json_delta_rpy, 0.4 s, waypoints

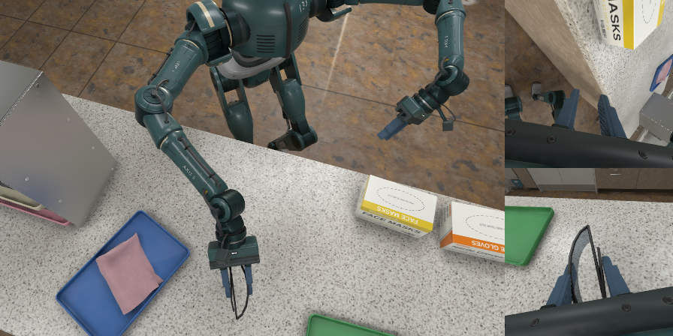R 710 -446 89, 72 -26 -64, -33 -94 0, 40. L 529 113 95, -1 -66 -75, -1 -75 66, 29. Camera 806 -447 891, -40 19 -89, 46 89 -1

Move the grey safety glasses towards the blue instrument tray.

{"right": {"position": {"x": -86.0, "y": -114.2, "z": -0.4}, "rotation": {"roll": 0.0, "pitch": -0.1, "yaw": -15.2}, "grip": 0.32}, "left": {"position": {"x": 0.1, "y": 0.2, "z": -0.2}}}
